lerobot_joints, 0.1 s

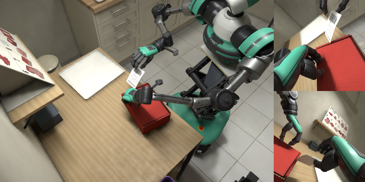R joints 60 49 -67 130 -6 -66 74, 539 -61 999, 65 14 -75, 73 14 67, 29, tips 15 25 124, 21 69 125, 3 69 126, -13 70 122, -28 72 109. L joints 73 22 -47 60 81 -79 -43, 626 89 924, -7 -4 -100, -35 94 -1, 25, tips 12 -26 125, 21 -66 125, 4 -66 125, -12 -67 122, -27 -68 109. Torso joints 234. Base. Camera 823 631 1785, -22 -56 -80, -92 39 -3
{"right_j1.pos": 60.4, "right_j2.pos": 48.9, "right_j3.pos": -67.2, "right_j4.pos": 130.3, "right_j5.pos": -5.6, "right_j6.pos": -66.1, "right_j7.pos": 74.2, "right_grip.pos": 30, "right_thumb_x.pos": 14.5, "right_thumb_y.pos": 25.3, "right_thumb_z.pos": 123.9, "right_index_x.pos": 21.3, "right_index_y.pos": 69.1, "right_index_z.pos": 125.0, "right_middle_x.pos": 3.5, "right_middle_y.pos": 69.0, "right_middle_z.pos": 125.6, "right_ring_x.pos": -12.7, "right_ring_y.pos": 69.7, "right_ring_z.pos": 121.8, "right_little_x.pos": -27.7, "right_little_y.pos": 71.8, "right_little_z.pos": 109.4, "left_j1.pos": 73.0, "left_j2.pos": 22.1, "left_j3.pos": -46.5, "left_j4.pos": 60.1, "left_j5.pos": 81.4, "left_j6.pos": -79.4, "left_j7.pos": -42.8, "left_grip.pos": 26, "left_thumb_x.pos": 12.2, "left_thumb_y.pos": -26.1, "left_thumb_z.pos": 124.9, "left_index_x.pos": 21.3, "left_index_y.pos": -66.0, "left_index_z.pos": 125.1, "left_middle_x.pos": 4.2, "left_middle_y.pos": -65.8, "left_middle_z.pos": 125.3, "left_ring_x.pos": -12.4, "left_ring_y.pos": -66.6, "left_ring_z.pos": 121.7, "left_little_x.pos": -27.3, "left_little_y.pos": -68.5, "left_little_z.pos": 109.2, "t1.pos": 233.9, "forward.pos": 0.0, "left.pos": 0.0, "turn_left.pos": 0.0}

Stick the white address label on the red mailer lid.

{"right_j1.pos": 63.4, "right_j2.pos": 54.3, "right_j3.pos": -64.8, "right_j4.pos": 130.7, "right_j5.pos": 5.3, "right_j6.pos": -62.2, "right_j7.pos": 70.2, "right_grip.pos": 30, "right_thumb_x.pos": 14.4, "right_thumb_y.pos": 24.5, "right_thumb_z.pos": 124.3, "right_index_x.pos": 21.3, "right_index_y.pos": 69.1, "right_index_z.pos": 124.9, "right_middle_x.pos": 3.5, "right_middle_y.pos": 69.0, "right_middle_z.pos": 125.6, "right_ring_x.pos": -12.8, "right_ring_y.pos": 69.8, "right_ring_z.pos": 121.9, "right_little_x.pos": -27.7, "right_little_y.pos": 71.9, "right_little_z.pos": 109.4, "left_j1.pos": 69.3, "left_j2.pos": 26.7, "left_j3.pos": -47.7, "left_j4.pos": 70.2, "left_j5.pos": 82.4, "left_j6.pos": -78.1, "left_j7.pos": -38.1, "left_grip.pos": 25, "left_thumb_x.pos": 15.2, "left_thumb_y.pos": -27.1, "left_thumb_z.pos": 123.9, "left_index_x.pos": 21.3, "left_index_y.pos": -66.2, "left_index_z.pos": 125.1, "left_middle_x.pos": 4.2, "left_middle_y.pos": -65.7, "left_middle_z.pos": 125.3, "left_ring_x.pos": -12.5, "left_ring_y.pos": -66.6, "left_ring_z.pos": 121.7, "left_little_x.pos": -27.2, "left_little_y.pos": -68.3, "left_little_z.pos": 109.1, "t1.pos": 233.5, "forward.pos": -0.1, "left.pos": -0.1, "turn_left.pos": 0.0}
